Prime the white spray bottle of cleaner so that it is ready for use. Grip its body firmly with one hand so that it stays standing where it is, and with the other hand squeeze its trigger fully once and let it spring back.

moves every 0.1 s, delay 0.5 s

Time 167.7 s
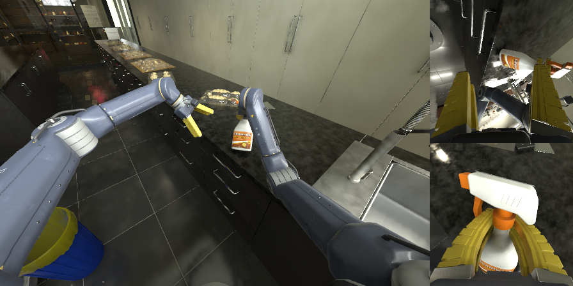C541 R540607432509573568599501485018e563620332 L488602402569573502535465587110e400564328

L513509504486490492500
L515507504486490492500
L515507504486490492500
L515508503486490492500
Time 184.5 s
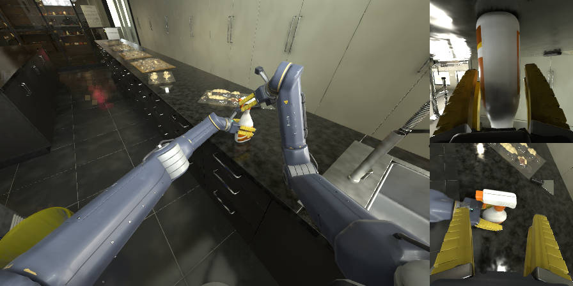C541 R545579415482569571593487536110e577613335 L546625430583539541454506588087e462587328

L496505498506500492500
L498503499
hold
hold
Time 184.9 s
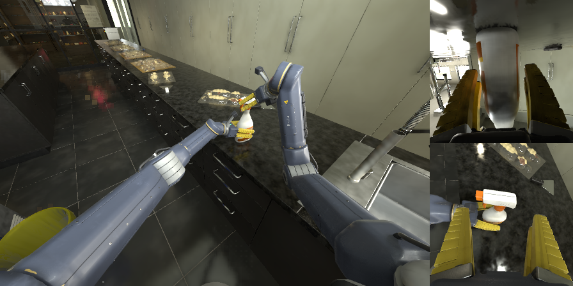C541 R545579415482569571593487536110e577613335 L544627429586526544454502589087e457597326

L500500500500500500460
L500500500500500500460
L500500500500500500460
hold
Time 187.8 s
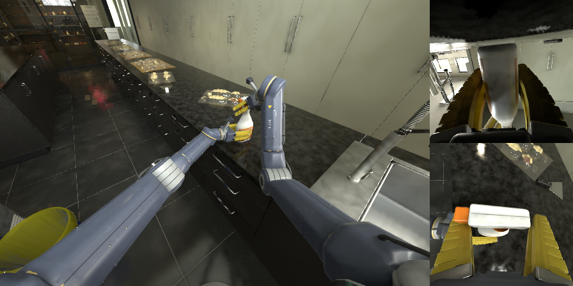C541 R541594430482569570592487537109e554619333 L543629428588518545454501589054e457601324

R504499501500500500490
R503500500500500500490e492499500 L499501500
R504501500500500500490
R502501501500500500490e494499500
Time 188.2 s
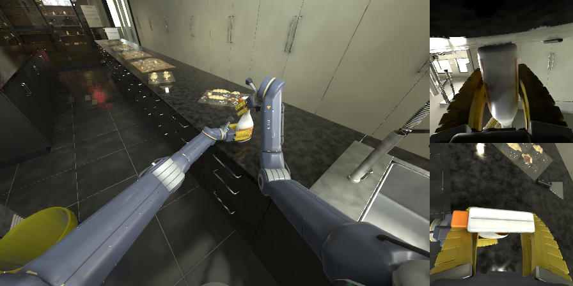C541 R541595431482568571592487537072e554619333 L543628428587518545454500589054e457601324

R503500501500501500490
R501500500500501500490
R502500500500501500490
R501500499500500500490
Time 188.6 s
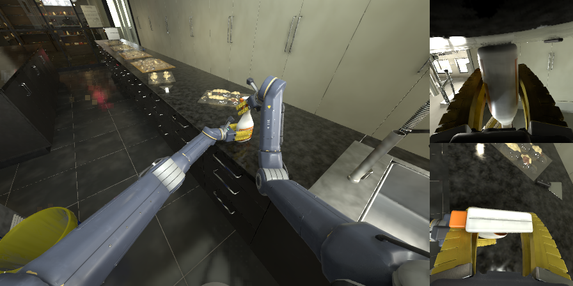C541 R542594431481568570592487537076e551619333 L543628428588518545454499589054e458600324

R501500499499500501490
R501500499499500501490
R501499499499500501490
R501499499499500501490
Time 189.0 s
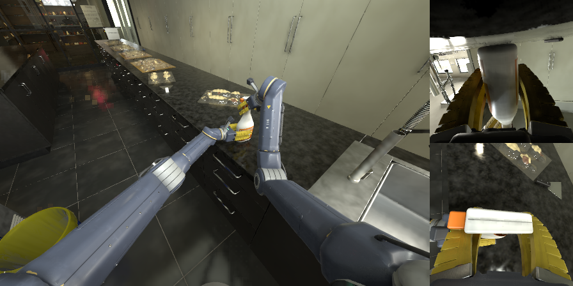C541 R542594431482568571592486536068e550619333 L543628428588517545455499589054e458600324

R501498499499500501490
R500498499499500501490
R500498498499500501490
R501497498499500501490
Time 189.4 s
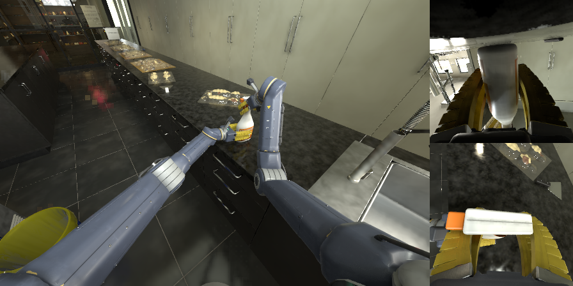C541 R542595431482568571592486537057e550619333 L543628428588517545455499589054e458601324

R500500500500500500500
hold
hold
hold
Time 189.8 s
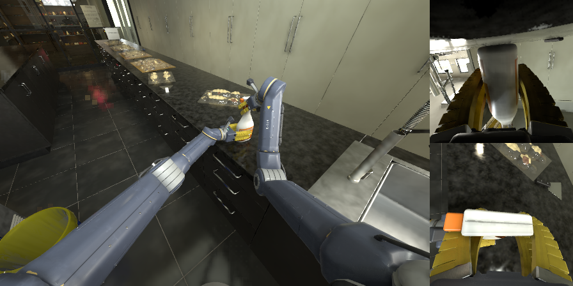C541 R542595432482568571592486537050e550619332 L543628428588517545455499589054e458601324

R501499499500500501540
R501499499500500500540
R501499499499500500540
R502500500499500500540
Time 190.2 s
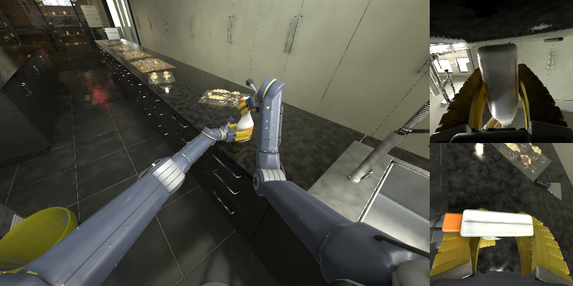C541 R542595432482568571592486536049e549619332 L543628428588517545454499589054e458601324

hold
hold
hold
hold
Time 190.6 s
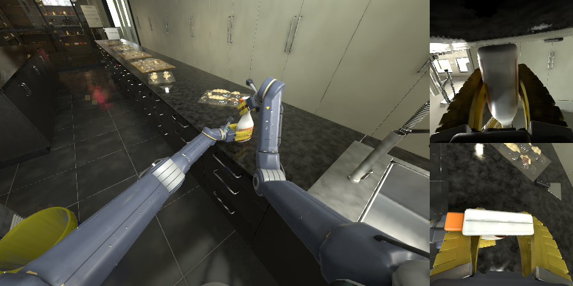C541 R542595432482568571592486536080e549619333 L543628428588517545454500589054e458601324

hold
hold
R501500499 L500500500500500500540
R502494494500500501500 L500500500500500500540
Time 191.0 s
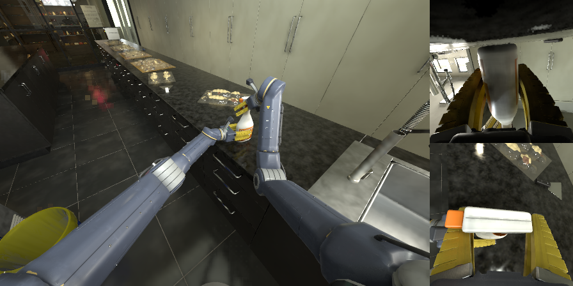C541 R542595432482568571592486537103e550619333 L543628428588517545454500589054e458601324

R504486487499500501500 L499500500500500500540
R506476478 L500500500500500500540
R506470470 L500500500500500500540
R501467466 L501500500500500500540
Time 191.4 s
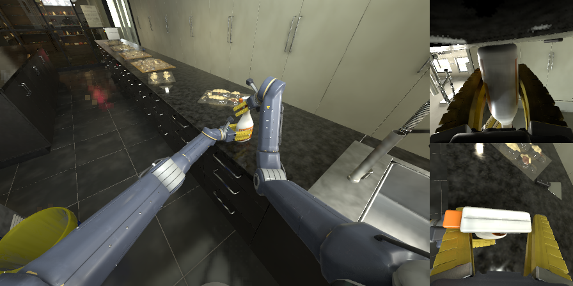C541 R542595432482568571592486536110e550619333 L543629428588517545454500589054e458601324

R494467467 L500500500500500500534
R489472474
R488479481
R491488490 L494498497
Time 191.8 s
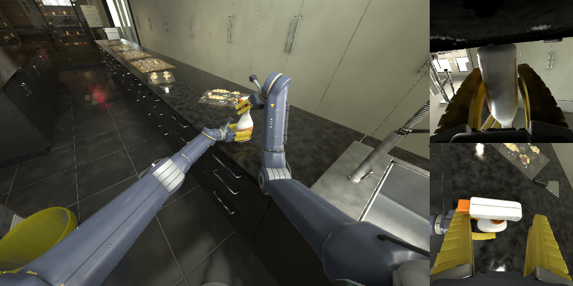C541 R544586423482568571592487536110e558618334 L543629428588517545454500589076e458601323

L485496493
L472494487
L464492482
L459490479500501500500
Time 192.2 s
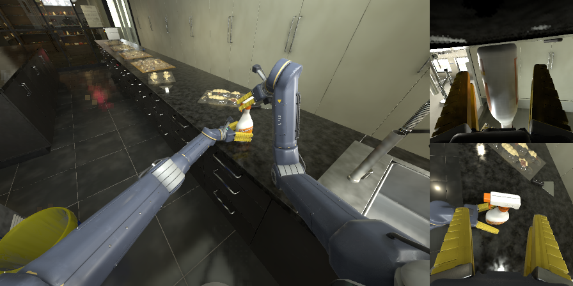C541 R541575412483568571592487536110e568612337 L542629428588517545454500589110e458601324

L460488479
L468487482
L477489486
L487492493
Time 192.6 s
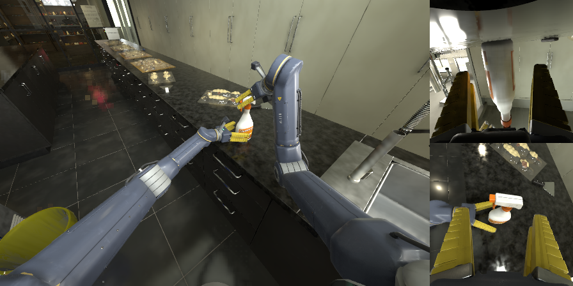C541 R540574411482569570592487536110e569611337 L533626423587517546454500589110e438609322

hold
L499499500
hold
hold
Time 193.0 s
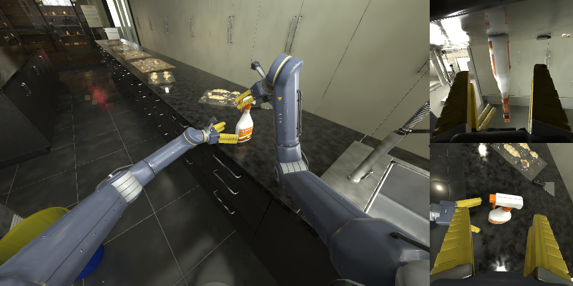C541 R540574411482569570592487537110e569611337 L519622416587517545454500589110e417610319

hold
hold
hold
hold
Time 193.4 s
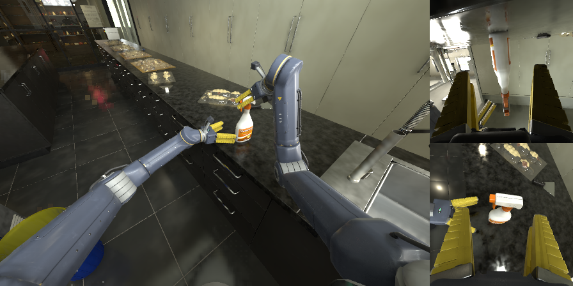C541 R540574411482569570592487537110e569611337 L518621415588517545454500589110e416610318

hold
hold
hold
hold
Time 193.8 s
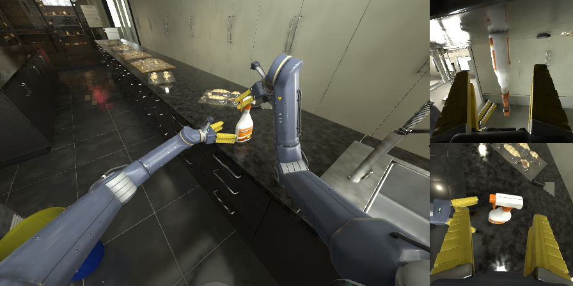C541 R540574411482569570592487537110e569611337 L517621415588517545455500589110e416610318

hold
hold
hold
hold
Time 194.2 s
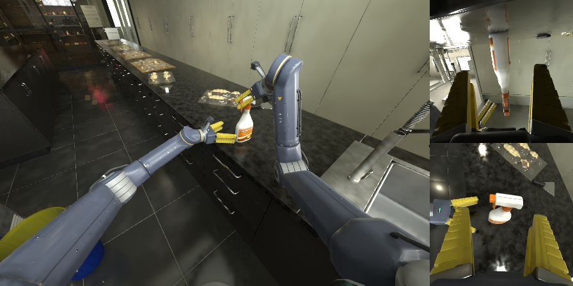C541 R540574411482569570592487537110e569611337 L517621415588517545455500589110e416610318

done
